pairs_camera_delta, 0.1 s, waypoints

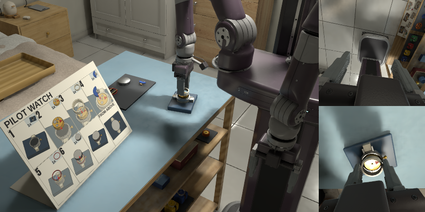R 98 -71 1460, 0 83 56, 40 -51 76, 47. L 299 194 947, 0 83 56, -83 -31 46, 94. Base. Camera 827, 0 -83 -56

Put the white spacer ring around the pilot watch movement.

R: position x=+0 y=+3 z=+4 rotation rx=-1.5 ry=+2.0 rz=-2.9 grip=-10 | L: position x=+0 y=+0 z=+0 | base forward=+0 left=+1 turn_left=+0.0
